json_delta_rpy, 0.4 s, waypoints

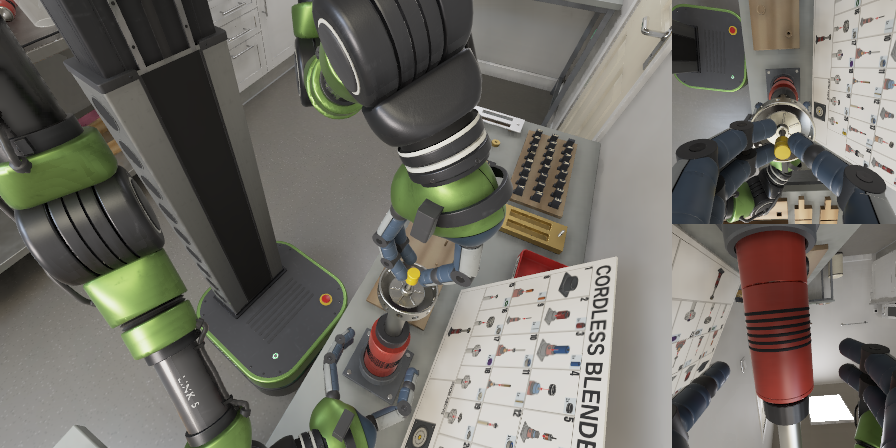R 478 -108 900, -15 98 -15, -99 -15 0, 92, tips 0 -55 146, 12 54 147, -12 54 146. L 476 -69 1122, 0 0 -100, 100 2 0, 8, tips 0 12 147, 12 -15 146, -12 -12 147. Base. Camera 521 -265 1434, -38 47 -79, 78 63 0

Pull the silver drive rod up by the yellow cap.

{"right": {"position": {"x": -16.5, "y": -50.7, "z": 69.1}, "rotation": {"roll": 1.0, "pitch": 0.2, "yaw": -17.0}, "thumb": {"thumb_x": 0.0, "thumb_y": 0.2, "thumb_z": -0.2}, "index": {"index_x": 0.0, "index_y": -0.1, "index_z": -0.1}, "middle": {"middle_x": 0.0, "middle_y": 0.0, "middle_z": -0.1}}, "left": {"position": {"x": 0.2, "y": 0.2, "z": 30.3}, "grip": 0.00, "thumb": {"thumb_x": 0.0, "thumb_y": -3.1, "thumb_z": -1.3}, "index": {"index_x": 0.0, "index_y": 0.7, "index_z": 0.0}, "middle": {"middle_x": 0.0, "middle_y": 6.4, "middle_z": -2.4}}, "base": {"forward": -0.2, "left": 0.0, "turn_left": 0.0}}
